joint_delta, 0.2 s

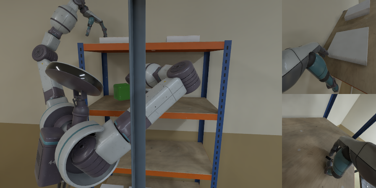R joints 140 17 -98 109 -94 99 -61, 590 88 1372, 10 2 -99, 85 -51 8, 9, tips 24 37 133, 26 79 135, 8 54 93. L joints 18 138 44 60 125 -109 7, 374 471 1878, 0 0 -100, -100 0 0, 119, tips 21 14 152, 30 -130 154, 6 -130 154. Torso joints 538. Camera -173 -764 1705, 60 77 -21, 79 -62 -1

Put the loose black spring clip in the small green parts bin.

R500500500500500500500496t500502500i500495500m500500500
